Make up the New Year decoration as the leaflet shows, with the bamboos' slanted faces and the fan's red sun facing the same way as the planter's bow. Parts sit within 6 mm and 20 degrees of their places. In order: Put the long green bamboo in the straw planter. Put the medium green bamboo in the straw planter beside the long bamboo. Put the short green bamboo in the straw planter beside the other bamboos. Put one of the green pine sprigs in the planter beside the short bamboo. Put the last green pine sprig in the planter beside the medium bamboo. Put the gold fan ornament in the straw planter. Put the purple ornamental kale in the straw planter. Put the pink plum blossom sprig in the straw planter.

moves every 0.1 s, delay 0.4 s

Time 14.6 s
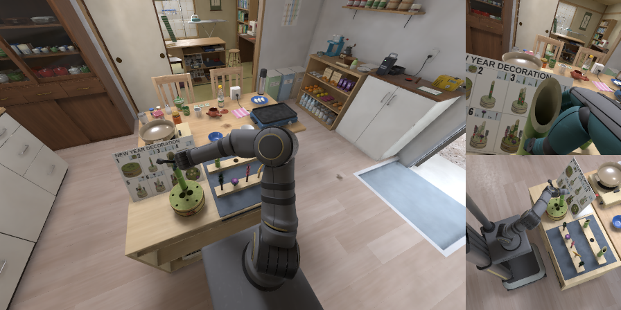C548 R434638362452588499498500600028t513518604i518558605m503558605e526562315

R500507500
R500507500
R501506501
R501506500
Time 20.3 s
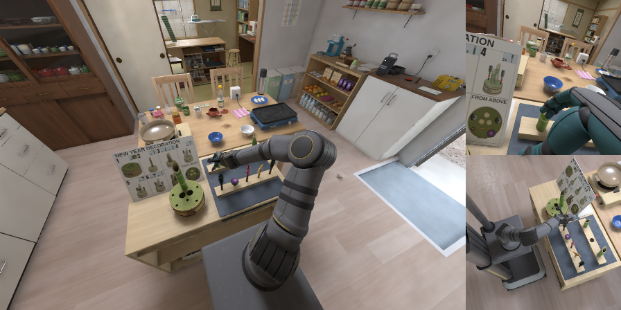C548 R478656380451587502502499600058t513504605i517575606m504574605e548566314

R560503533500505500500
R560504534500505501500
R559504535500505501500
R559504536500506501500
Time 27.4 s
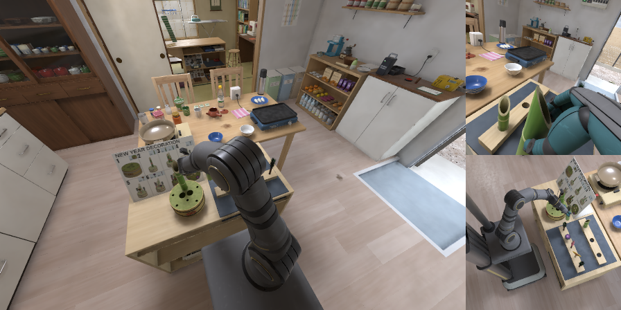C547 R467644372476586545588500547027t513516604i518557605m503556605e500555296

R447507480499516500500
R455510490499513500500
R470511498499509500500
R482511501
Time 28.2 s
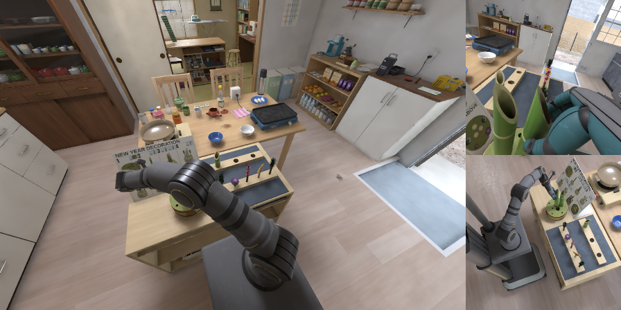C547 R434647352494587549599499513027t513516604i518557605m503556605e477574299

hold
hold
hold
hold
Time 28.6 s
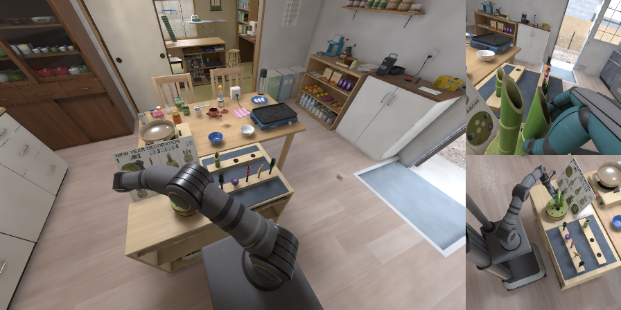C547 R431649352495587549599500511027t513516604i518557605m504556605e475577299

R501499501
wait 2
R502500500
R503500498
R504501496e500497495
R504502495
R504503495
R502503497
R502504499
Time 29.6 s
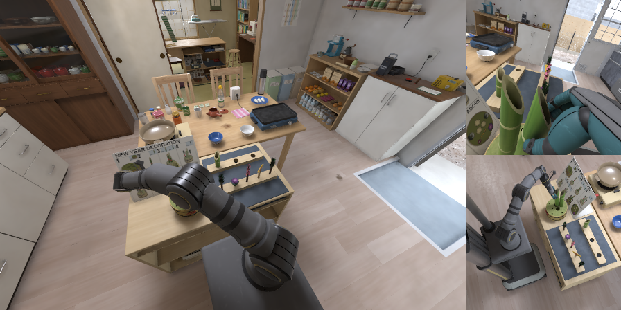C547 R432649352495587549599500512027t513516604i518557605m504556605e475577299

R501504500
R501505501
R501505501
R501505501
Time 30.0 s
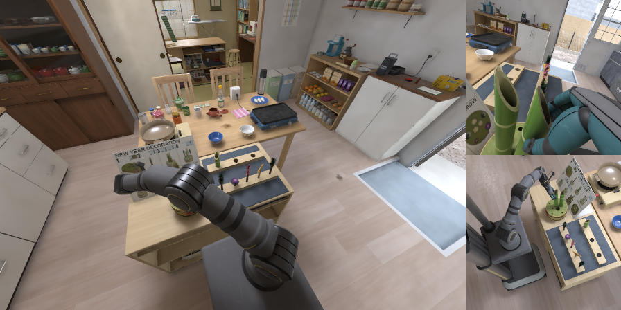C547 R433650351495587549599500511027t513516604i518557605m504556605e475576298

R501505500
R501505501
R500505502499501500500
R500505504498501499500
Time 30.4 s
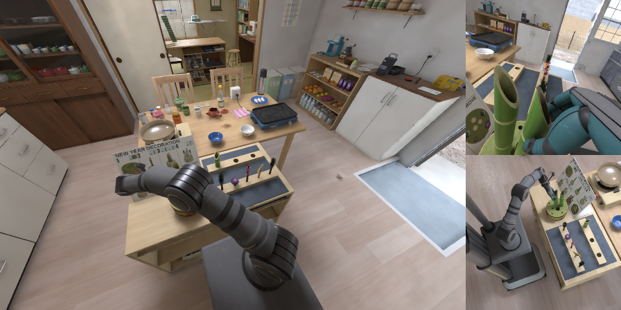C547 R433652350495587549599500512027t513516604i518557605m504556605e475576298

R500505504497500499500
R500506504497500499500
R500506504497500500500
R500506504497500500500
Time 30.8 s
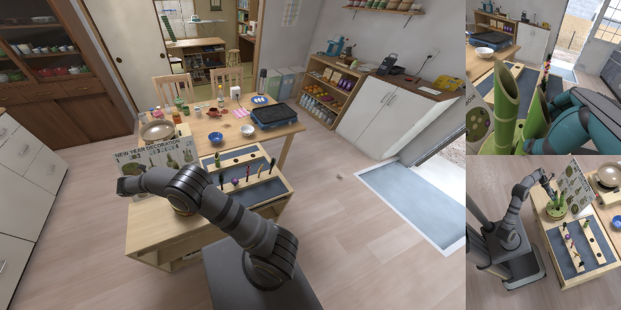C547 R433653351495587549599500511027t513516604i518557605m504556605e474577298

R500506503
R500506502
R501506501
R501506500
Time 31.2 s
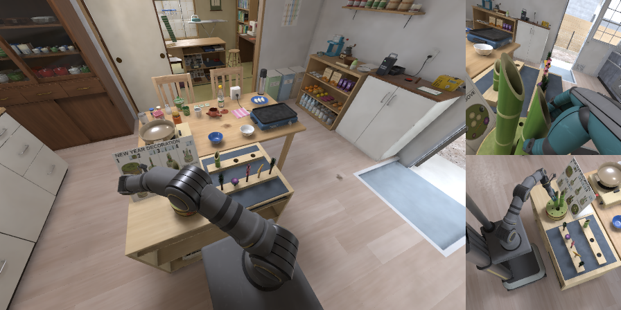C547 R432656352496589546599499511027t513516604i518557605m504556605e473580300

R501507500
R501507500
R500507501
R501506501
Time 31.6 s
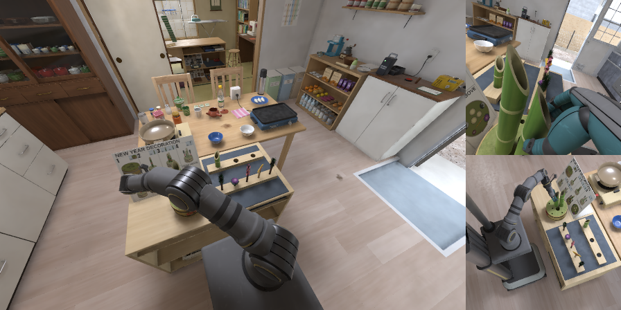C547 R432658352496590544599499511027t513516604i518557605m504556605e473582301

R501506501
R501506500
R501506500
R501506500
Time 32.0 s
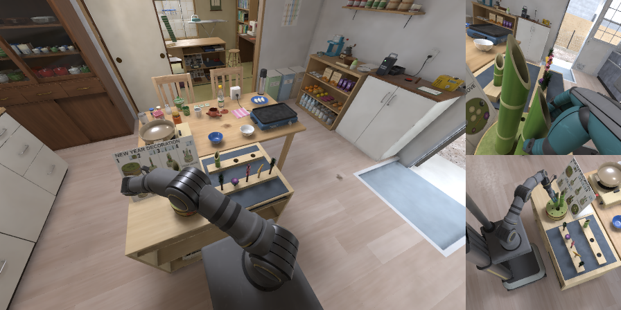C547 R432661352496590544599499511027t513516604i518557605m504556605e472583301

R501506500
hold
R501499500
hold
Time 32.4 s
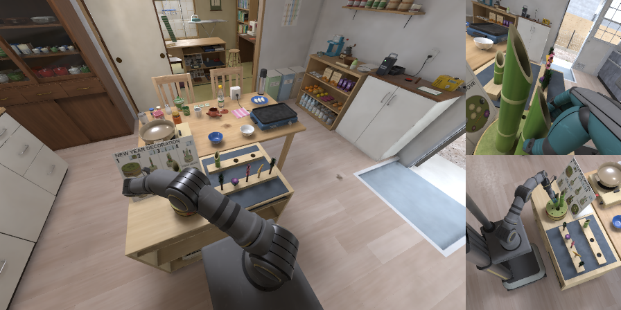C547 R432663352496590544599499511027t513516604i518557605m504556605e472584301

hold
R501499501
hold
hold
Rt500512498i499492498m500496499
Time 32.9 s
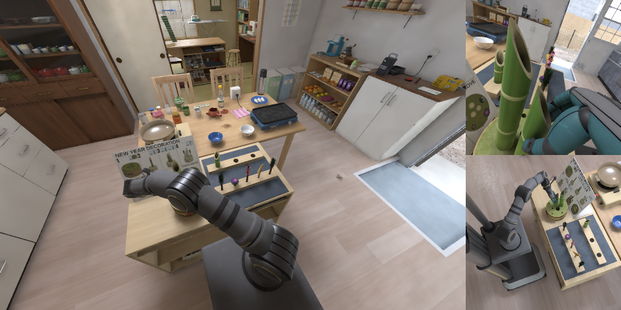C547 R432664352496590544599499511027t514516605i518557605m504556605e472585301

Rt500504500i500497500m500499500
Rt500499500i500501500m500501500
Rt500499500i500501500m500501500
Rt500499500i500502500m500502500
Rt500498500i500502500m500503500
Rt500495500i500507500m500507500
Rt500493500i500510500m500511500
Rt500495500
Rt499499500
hold
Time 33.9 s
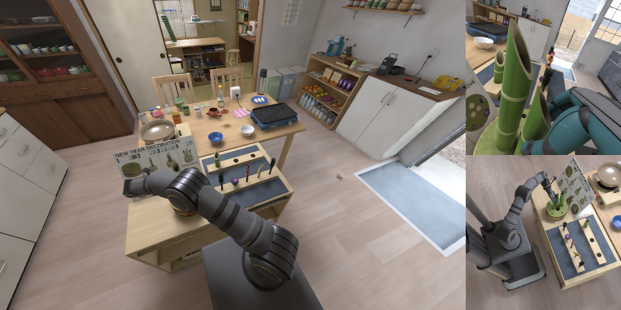C547 R432664352496590544599499511034t513513605i518560606m504559605e472585301

hold
R501499500t500501500
R502499495
R505498488500499500500
R516496482501496500500
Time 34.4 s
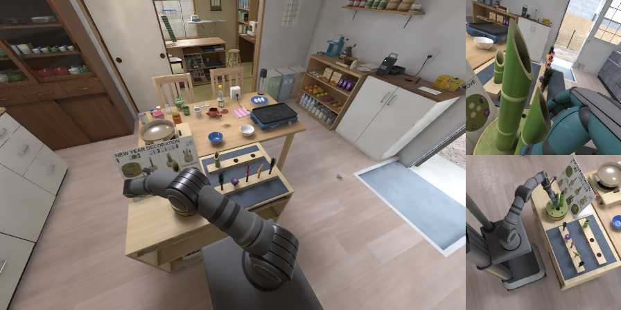C547 R432664352496590544599499511048t513509605i518569606m504569605e472585301

R528494481501493500500
R540493494501489500500
R547493512501487500500t500497500i500503500m500503500
R548496533501486500500t500495500i500506500m500506500
R545498546501487501500i500505500m500505500
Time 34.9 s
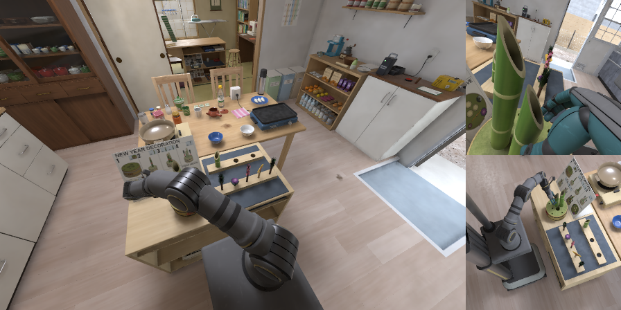C547 R434663349495589544599499512047t513509605i518569606m504569605e473581300

R541501554501487501500
R538504557501488501500
R536507559501488500500
R535510560501489500500
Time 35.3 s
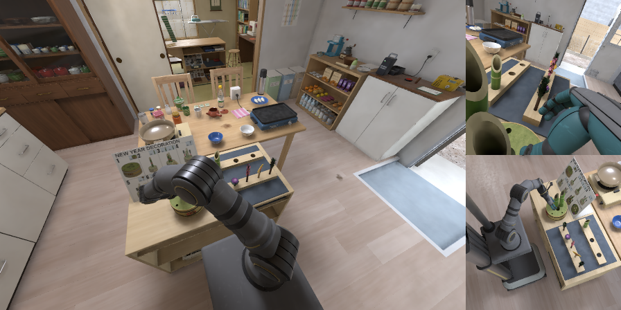C547 R448661351488589545596499527052t513507605i518572606m504572605e482568299

R534512560501489501500e507509520
R534514560502489501500
R533517558502490501500
R533519556502491501500
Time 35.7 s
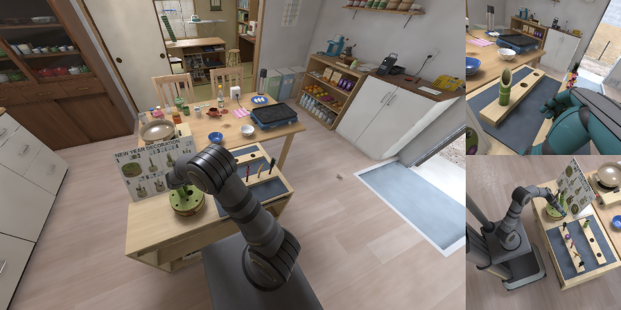C547 R460662370481588544591500540057t513504605i518574606m504574605e488565304

R528521551501492501500
R522520543501493501500
R513517532
R506512521501498501500
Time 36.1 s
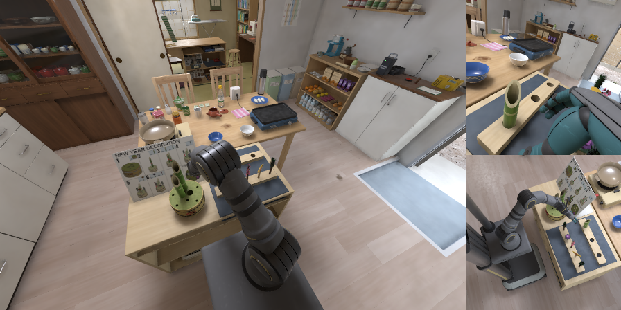C547 R471667390475587542586499552057t513504605i518574606m504574605e491569311

R501507511501499501500
hold
hold
hold
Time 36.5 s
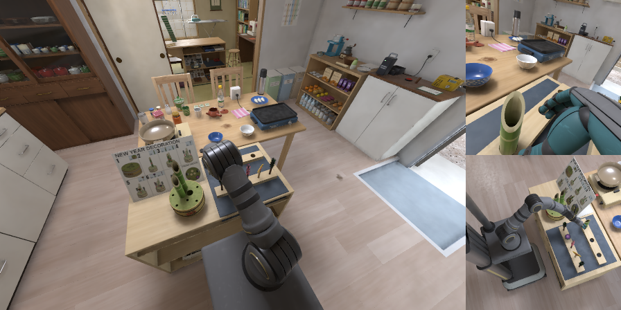C548 R481675403471587540581500558057t513504605i518574606m504574605e494578317

hold
hold
R497504504500501500500
R494508507500503500500
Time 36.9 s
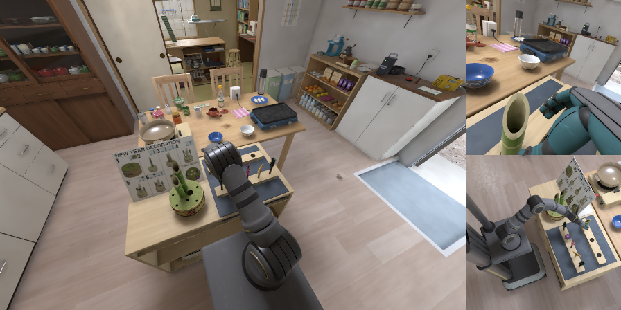C548 R482677405470586541581500559057t513504605i518574606m504574605e494580319

R490514512500504500500
R489517515500504500500
R490517514
R493513511500502500500
R496507506
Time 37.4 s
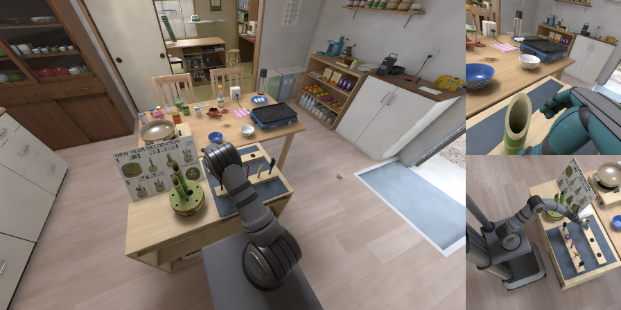C548 R481678406471586541581500558057t513504605i518574606m504574605e494582320

hold
hold
Rt500501500i500498500m500497500
Rt500507500i500493500m500492500
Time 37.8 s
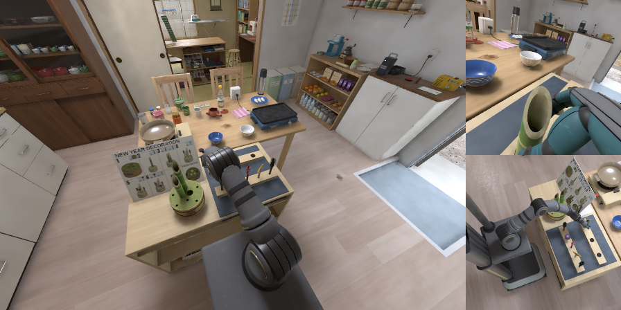C548 R477683411473587542584500555057t513504605i518574606m504574605e494590323

Rt500510500i500489500m500488500
Rt500510500i500489500m500488500
Rt500510500i500488500m500489500
Rt500510500i500494500m500494500
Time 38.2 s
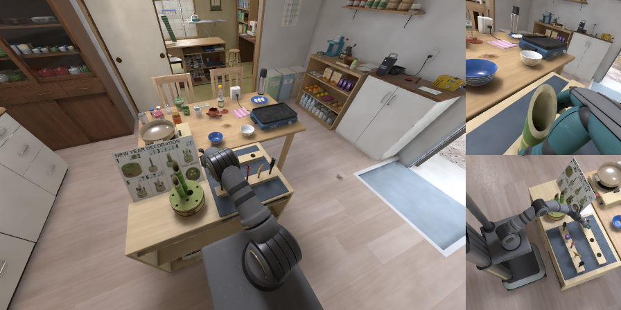C548 R477684412473587542584500555056t513505605i518573606m504573605e493591324

Rt500499500i500498500m500499500
Rt500504499i500496499m500498499
Rt501510497i499492498m500496498
Rt501515496i499491497m500495498
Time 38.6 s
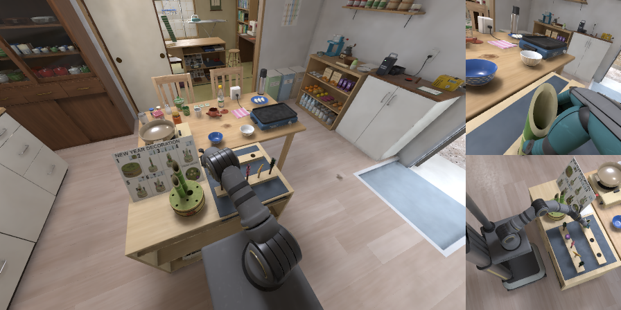C548 R477684412473586542584500555031t513516605i518560606m504559606e493591324

R500498501
R500493501t501515497i500489498m500493499
R500486500i500489498
R501476500
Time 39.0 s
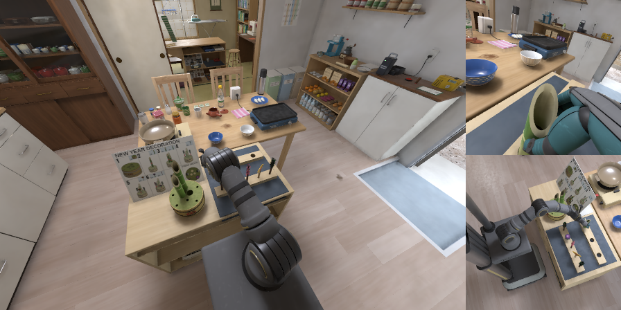C548 R477684411473587542584500555029t513517604i518558605m504558605e493591324

R500469498500499500500
R496466492500496500500
R491467482499492500500
R484470469499487500500
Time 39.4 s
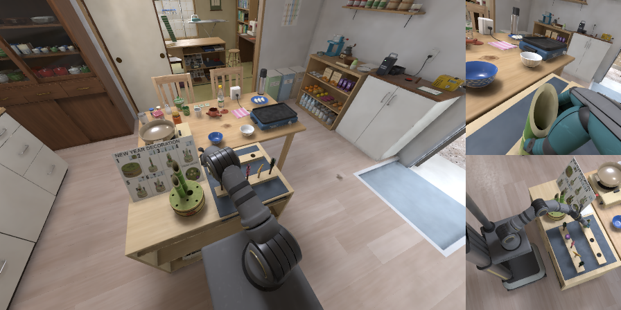C548 R477682412473587542584500555028t513517604i518557605m503557606e494590324

R479473458499482500500
R475476450499479499500
R473478446499477499500
R472480445499477499500
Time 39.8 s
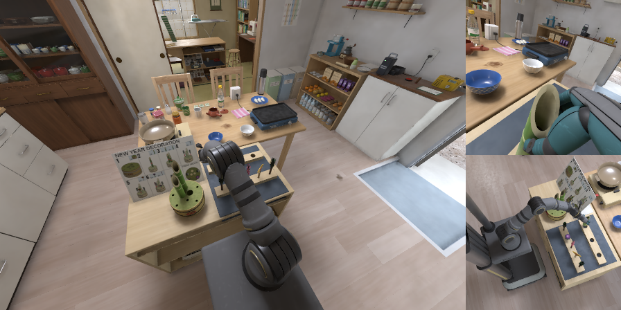C548 R475671408470587540580500559028t513517604i518557605m503557606e496581320

R472483445499477499500
R471487445499477499500
R470490445499477499500
R469494446498477499500
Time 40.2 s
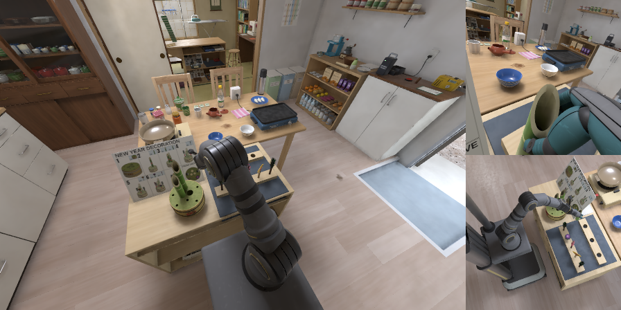C547 R464661393462587532563499577028t513517604i518557605m503557606e495567312

R468497449499477499500
R470502457499480499500
R473506466499484499500
R481510478499489500500
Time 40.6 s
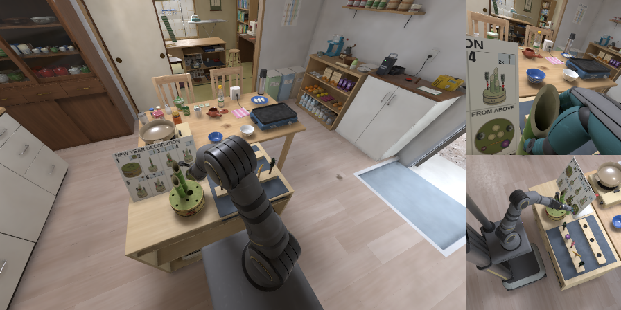C547 R453657374456588520540499591028t513517604i518557605m503557606e498558302

R489510488499493500500
R495508495
hold
hold
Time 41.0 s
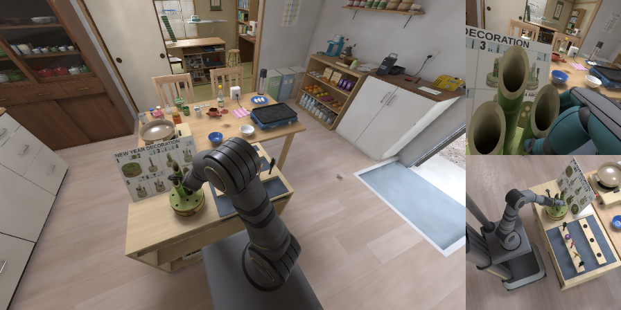C547 R443658360454589509519500598028t513517604i518557605m503557606e498556298

hold
hold
R502501502
R503502504
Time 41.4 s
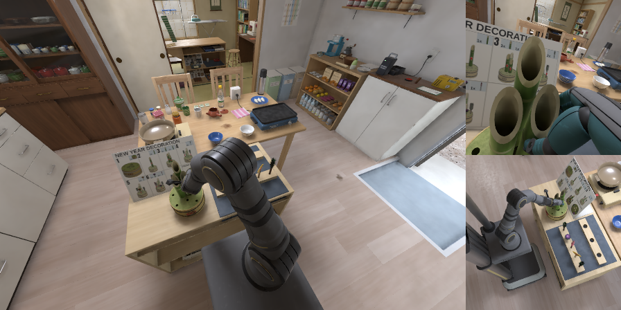C547 R441660357454589507515500599028t513517604i518557605m503557606e497557299

R503504503
R502506502
R501507501
R500507501
R500506501
R501506500
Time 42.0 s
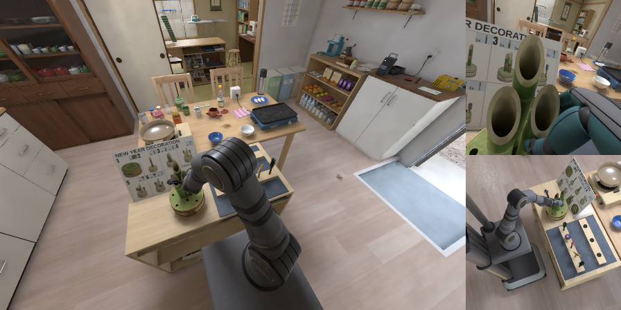C547 R441661358454589507515500599028t513517604i518557605m503557606e497557300

R501507499501500499500
R500507499
R499506499502500499500
R499506499502500499500
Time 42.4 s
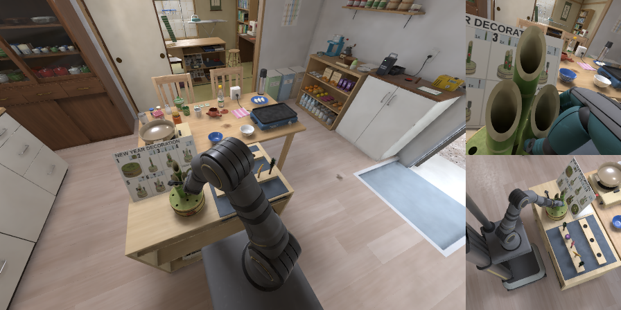C547 R441664358454589507515500599028t513517604i518557605m503557606e496559301

R500506499
R500507500
R500507500
R500507500
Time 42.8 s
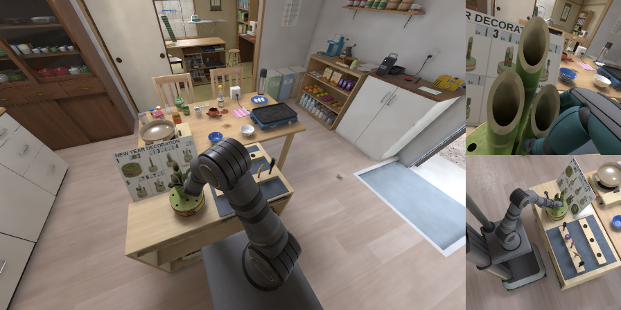C547 R441666358455589508515499599028t513517604i518557605m503557606e495560302

R500506500
R501506501
R501507501
R501507501
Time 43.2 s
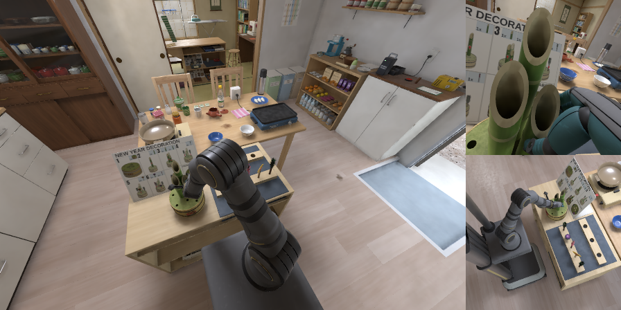C547 R441669357456589509515498599028t513517604i518557605m503557606e493562303

R501507500
R501506500
R501507500
R501506501
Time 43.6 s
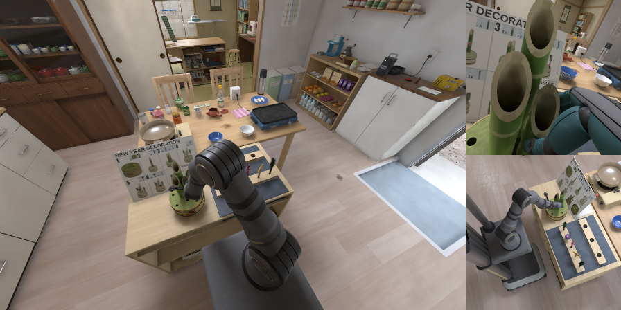C547 R441671357456589509515498599028t513517604i518557605m503557606e492563305

R501506501
R501506501
R500506500
R500504500
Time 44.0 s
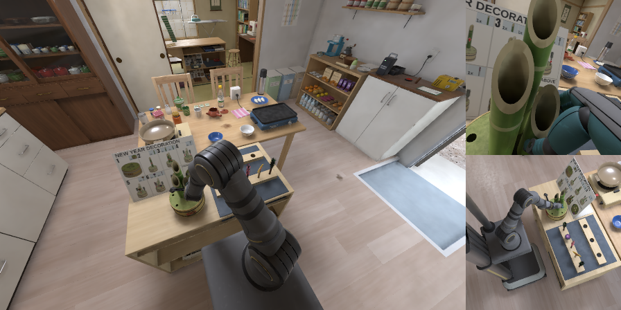C547 R441673357456589509515498599028t513517604i518557605m503557606e491565306

R501499501
Rt499515497m501494498
R501499501
hold
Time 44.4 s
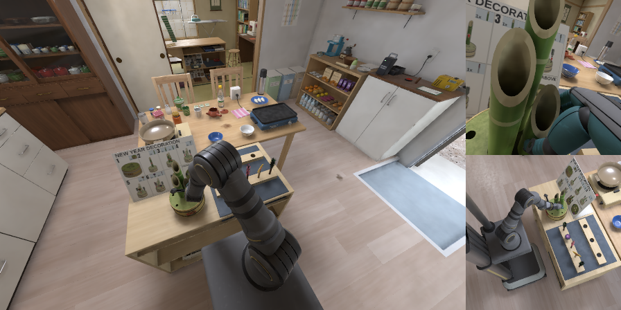C547 R441676357455589509515498599028t513517604i518557605m503557606e490566307

hold
hold
Rt500512498i499493498m500496498
Rt500504499i500498499m500498499
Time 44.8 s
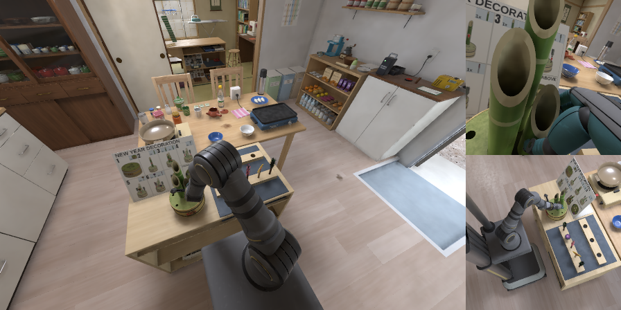C547 R441675358455589509515498599028t513516604i518557605m504557606e491566307

Rt500499500i500501500m500501500
Rt500499500i500501500m500501500
Rt500499500i500502500m500502500
R500499500t500498500i500503500m500503500
Rt500495500i500507500m500507500
Rt500492500i500510500m500510500
Rt500495500
